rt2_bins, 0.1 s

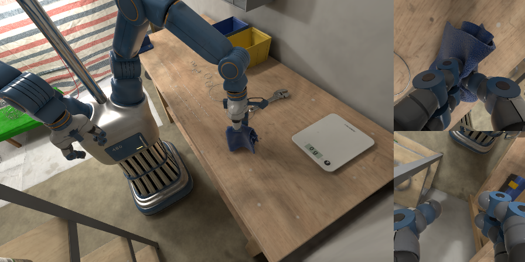R 360 -40 196, 0 0 -100, -39 92 0, 40, tips 0 -32 116, 16 31 118, -15 30 117. L 501 426 118, 18 -1 -98, 69 -71 14, 0, tips 0 14 116, 17 -5 118, -14 -6 119. Camera 825 170 642, -58 18 -80, 47 87 -14

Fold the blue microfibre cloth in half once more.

0 128 128 128 128 128 128 166 128 128 128 128 128 128 128 128 128 129 129 129 127 125 141 255 128 126 128 128 129 128 128 129 127
